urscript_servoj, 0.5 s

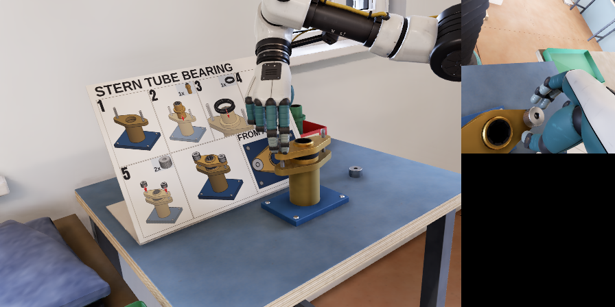R joints 18 39 94 78 -104 -74, 412 -339 146, 0 1 -100, 1 100 1, 41, tips 15 19 125, 24 75 126, 7 74 125, -10 40 66, -21 39 59. Torso joints 457. Base. Camera 340 350 383, 22 -91 -34, -98 -20 -9
servoj([0.3066, 0.6759, 1.6457, 1.3628, -1.8191, -1.2978])
rq_move(147)
set_thumb([0.015, 0.019, 0.125])
set_index([0.024, 0.075, 0.126])
set_middle([0.007, 0.074, 0.125])
set_ring([-0.010, 0.040, 0.066])
set_little([-0.021, 0.039, 0.059])
set_torso([0.457])
set_base([0.000, 0.000, 0.0000])

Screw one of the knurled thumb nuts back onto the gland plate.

servoj([0.3559, 0.6352, 1.5994, 1.3345, -1.9178, -1.3862])
rq_move(146)
set_index([0.024, 0.075, 0.125])
set_base([0.000, 0.000, -0.0001])
